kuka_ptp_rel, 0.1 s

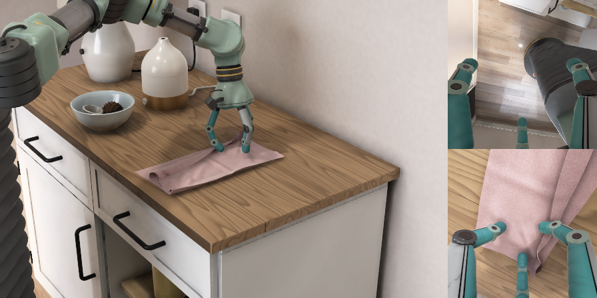R joints 99 6 119 76 39 70 53, 448 -552 20, -19 -14 -97, 76 60 -23, 62, tips 0 -37 147, 32 19 146, -37 21 146. L joints 117 38 -78 124 -99 125 -42, 331 148 298, 0 0 -100, 0 -100 0, 142, tips 0 82 147, 71 -41 147, -71 -41 147. Torso joints 299. Camera -1073 -762 757, 89 14 -44, 15 -99 0

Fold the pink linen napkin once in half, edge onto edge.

R: PTP_REL {A1 0.11, A2 -0.09, A3 0.02, A4 0.39, A5 0.13, A6 -0.19, A7 -0.18}
R: GRIP(71.2)
